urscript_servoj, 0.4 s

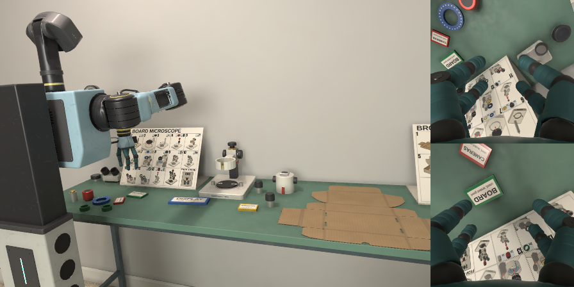R joints 97 12 -105 97 95 -75 27, 406 26 920, 1 0 -100, 54 84 0, 72, tips 19 -44 131, 19 45 131, -19 44 131, -19 -44 131. L joints 83 52 -71 111 91 -104 -70, 440 196 1030, 0 0 -100, 63 78 0, 39, tips 19 27 131, 19 -28 131, -19 -28 131, -19 27 131. Torso joints 703. Base. Camera -696 -814 1262, 92 35 -20, 34 -94 -7
servoj([1.6899, 0.2024, -1.8384, 1.6962, 1.6512, -1.3147, 0.4715]) # right
rq_move(90) # right
set_thumb([0.019, -0.044, 0.131]) # right
set_index([0.019, 0.045, 0.131]) # right
set_middle([-0.019, 0.044, 0.131]) # right
set_ring([-0.019, -0.044, 0.131]) # right
servoj([1.4557, 0.8997, -1.2468, 1.9437, 1.5846, -1.8145, -1.2149]) # left
rq_move(167) # left
set_thumb([0.019, 0.027, 0.131]) # left
set_index([0.019, -0.028, 0.131]) # left
set_middle([-0.019, -0.028, 0.131]) # left
set_ring([-0.019, 0.027, 0.131]) # left
set_torso([0.703])
set_base([0.000, 0.000, 0.0000])

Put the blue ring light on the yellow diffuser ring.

servoj([1.6556, 0.0756, -1.8501, 1.7393, 1.6043, -1.2903, 0.8250]) # right
rq_move(82) # right
set_thumb([0.019, -0.047, 0.131]) # right
set_index([0.019, 0.047, 0.131]) # right
set_middle([-0.019, 0.047, 0.131]) # right
set_ring([-0.019, -0.046, 0.131]) # right
servoj([1.3852, 0.9664, -1.2761, 1.8316, 1.5041, -1.7349, -1.5598]) # left
rq_move(151) # left
set_thumb([0.019, 0.032, 0.131]) # left
set_index([0.019, -0.032, 0.131]) # left
set_middle([-0.019, -0.032, 0.131]) # left
set_ring([-0.019, 0.032, 0.131]) # left
set_base([0.000, 0.000, -0.0001])
